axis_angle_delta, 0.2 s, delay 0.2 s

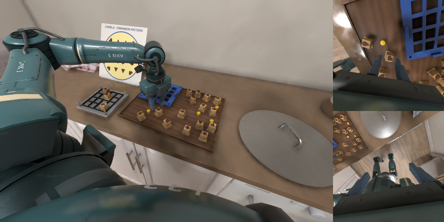R 324 -140 1361, 0 0 -100, 0 -100 0, 110. L 402 327 981, -1 0 -100, 96 -26 -1, 36. Base. Head 37 44. Camera 95 49 1346, 57 43 -70, 60 -80 0

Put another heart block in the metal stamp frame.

right position: 0.0 0.0 0.0
left position: 0.4 -0.5 -0.5; rotation: -0.46 -0.39 -0.80 0.6
